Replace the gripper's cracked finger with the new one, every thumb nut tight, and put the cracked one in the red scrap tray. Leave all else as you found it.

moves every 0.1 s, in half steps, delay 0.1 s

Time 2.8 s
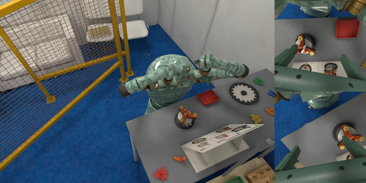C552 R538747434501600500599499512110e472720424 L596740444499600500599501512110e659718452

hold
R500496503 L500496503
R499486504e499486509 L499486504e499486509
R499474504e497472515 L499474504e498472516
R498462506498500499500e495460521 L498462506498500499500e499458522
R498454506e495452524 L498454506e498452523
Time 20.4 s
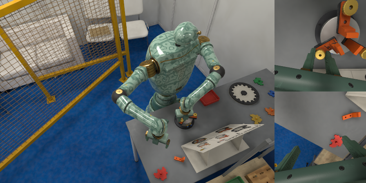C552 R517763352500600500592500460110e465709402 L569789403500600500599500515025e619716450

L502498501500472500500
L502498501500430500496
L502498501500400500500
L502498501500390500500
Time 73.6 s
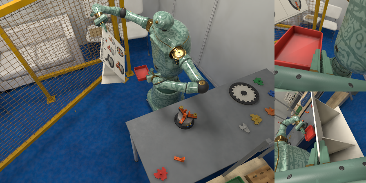C552 R425719578532552421413549497003e458723662 L513770505472539588595501530003e596738438

R509608509500522497500 L452588539489492505500
R507612507500524497500 L451590541491492506500
R509612509498522499500 L449590540492492504500
R509612509498522499500 L441586537493494503500
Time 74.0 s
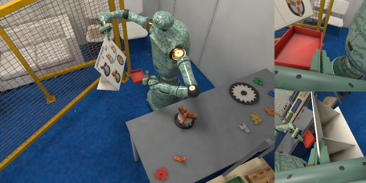C552 R426741579517551416414549512003e465734675 L503788513468543584594505533003e582747436

R507612510500522497500 L432580532493494503500e411546510
R506612509500524497500 L420570526497496500500e409544516
R507614510500524497500 L408556517501496498500
R509612509498522499500 L401538507506498495500
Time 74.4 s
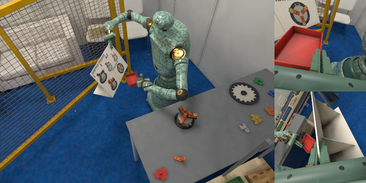C552 R427765581501551414418549528003e474739683 L489805520465546582593507536003e564757438

R509614509500522497500 L397522499509498494500
R509612509500522497500 L409506493511500495500
R509612509501522498500 L428498490510500497500
R511610508500522500500 L447494491507500497500
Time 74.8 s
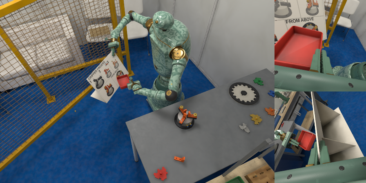C552 R428789582485551415424550542003e478743686 L469811520467543584593501536003e548765444

R513606507498520499500e488518489 L459494492505500496500
R513584502500514497500e483510485 L461498492505498496500
R511558498502510497500 L461502492506496495500
R512540497498508499500e472484474 L461506492506496495500
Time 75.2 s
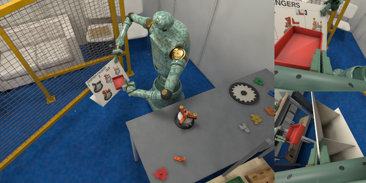C552 R429810584473551418432550554003e476747684 L459810518468540586593496536003e541768448

R514534495496508499500e467482474 L461506492505498494500
R515534493496506499500e470490473 L460508491505496494500
R520562497498510499500e476518472 L463530486503488490500
R521588498500514500500e482552470 L470560483499480484500
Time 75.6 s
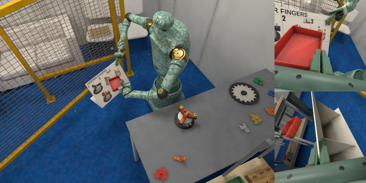C552 R431819584467551420436550558003e470745679 L450812516469538587592490538003e534769453

R528606496500516497500e486572465 L489582482494474481500
R528606496500518497500e489576460 L509588484490472480500
R528606496500518497500 L529592487487470481500
R527606497497518498500 L539592487487470481500
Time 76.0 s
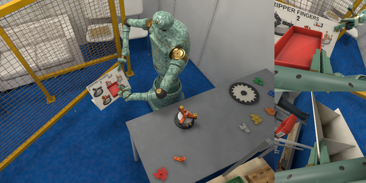C552 R434840584456551426444549567003e466757672 L447827513460545580583480553003e534774456

R526608499497516498500 L547592490486472482500
R526608502498518499500 L551592490483472483500
R527608500500518497500e523584445 L556592491483472483500e506492492
R526606499497518498500e531584441 L560592492483474483500
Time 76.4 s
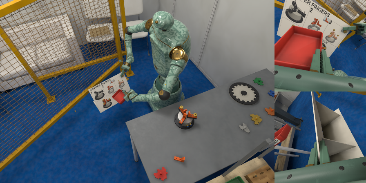C552 R439863584446552433455550574003e468775662 L456847510451559565566477571003e540776454

R523602499497518498500e539582442 L562592493483474483500
R522596501500518497500e544576446 L564590494483474483500
R519576501500514497500 L565590493483472483500
R514554501498508499500 L564590487481472481500
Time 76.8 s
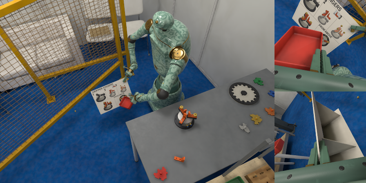C552 R443885584438552441466550580003e476792650 L469866509448571547548479585003e535773455

R509528501497504500500 L564588487481474481500e468522541
L563588489482474484500e496546536
R502498501 L565590493482472484500e516562536
R502496501498500503500 L565590493483472483500e529568536
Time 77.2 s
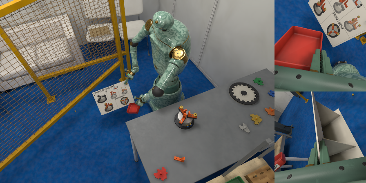C552 R445893584437553444471551581003e480797645 L482885506450582527528485595003e529777462

R500496500498500506500 L561582495483474483500e536566536
L558574495486476485500e537562537
L545558496488480489500e534548532
L532542496491486491500e530538524
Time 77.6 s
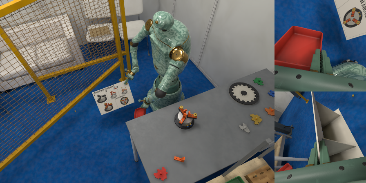C552 R445893584436552444470550581003e480797645 L495902504457590509508495599003e535790470

L518520499e518520513
L507506500498498499500e508508506
Le502502501
R502498501498502503500
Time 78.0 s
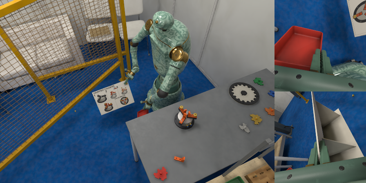C552 R445892584436552444470550581003e480797645 L500908503460592502502498600003e539795473

hold
hold
R501496498498498503500 L492496501498498506500
R500496500 L482492501497496510500
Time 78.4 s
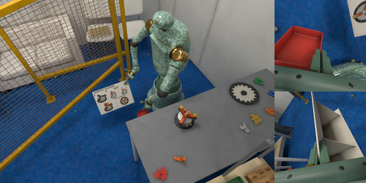C552 R445893584436552444471550581003e481798645 L499908503460592502502498600003e539795473

L472488502499492519500
L463484503498490526500
L456480503498490530500
L452478502497488532500
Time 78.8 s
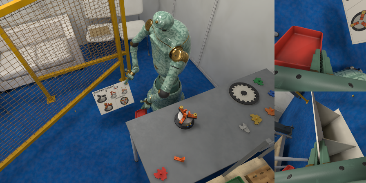C552 R445893584436552444470550581003e481798645 L494906504450586499498499600003e543798474

L452476502495488534500
L452476505497486535500
L452476505497486535500
L453478503498488533500
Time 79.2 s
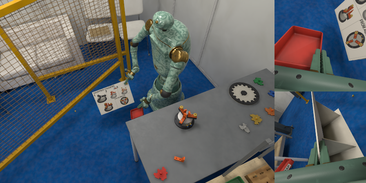C552 R445893584436552444470550581003e481798645 L483902505431572493490500599003e547802479

L456478503497490532500
L463478503497490528500
L473484503498492520500
L480488500498494516500
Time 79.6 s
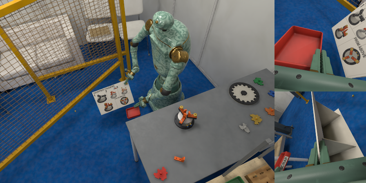C552 R445893584436552444470550581003e481798645 L474898505418556486483499599003e548806488

L492494501
hold
L500498500
hold
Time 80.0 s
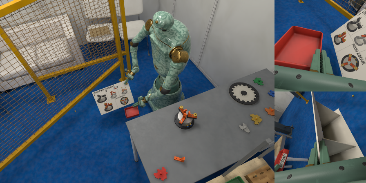C552 R445893584436552444470550581003e481798645 L472896506415550484481498598003e547807491

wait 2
R501498498 L502502501
R501506498e504512508 L502508501e503512500
R502516501e509524514 L503518500e508524496
R502528501e509536519 L503528500e510536493
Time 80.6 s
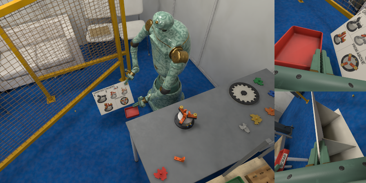C552 R445894584436552444470550581003e481798645 L472898506415550484481498598003e547808492

R500534500e510544517 L501536498e510544493
R503542500e509552514 L502546501500500500500e508552496
R502552501499500502500e510556510 L503554500e504554501
R500554500e509558504 L503556500e501554506
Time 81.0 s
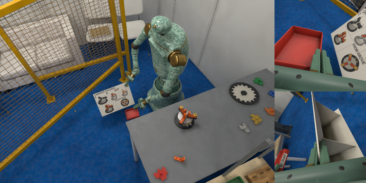C552 R446903584436552444470550581003e483808647 L472906506415550484481498598003e549817491

R502548501e505552506 L501550498e503552500
R502544501498502503500e504550508 L500546500500498500500e504550495
R502544501e501550508 L502544501e504550491
R501544498e500550510 L502544501e504552491
